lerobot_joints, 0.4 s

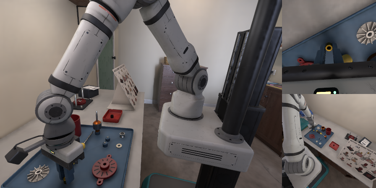R joints -47 42 108 0 31 -30, 411 377 806, 0 0 -100, 98 -22 0, 17. Torso joints 484. Base. Camera 156 613 1164, 19 -93 -31, -97 -22 6
{"j1.pos": -47.1, "j2.pos": 41.6, "j3.pos": 107.7, "j4.pos": -0.1, "j5.pos": 30.9, "j6.pos": -30.1, "grip.pos": 15, "t1.pos": 484.2, "forward.pos": 0.0, "left.pos": 0.0, "turn_left.pos": 0.0}

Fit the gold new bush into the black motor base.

{"j1.pos": -46.9, "j2.pos": 36.1, "j3.pos": 107.6, "j4.pos": 0.0, "j5.pos": 36.4, "j6.pos": -30.3, "grip.pos": 0, "t1.pos": 484.3, "forward.pos": 0.0, "left.pos": 0.0, "turn_left.pos": 0.0}
